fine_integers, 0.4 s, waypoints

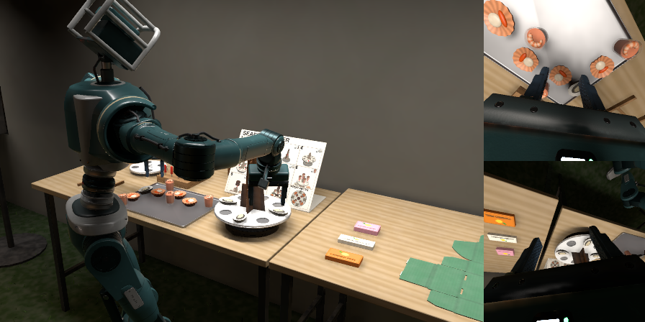R 401 -330 1012, 13 29 -95, -91 42 0, 82. L 248 391 875, 0 0 -100, -90 44 0, 52. Base. Camera -181 -1388 1543, 40 86 -32, 90 -43 0
40129,-32992,101172,-15457,24053,2511,8218,24797,39104,87518,16683,-26609,-47,5235,0,0,0

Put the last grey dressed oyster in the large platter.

40131,-32966,101184,-15488,24049,2524,8218,22205,47090,87449,9848,-29820,-44,5235,5,1,-2
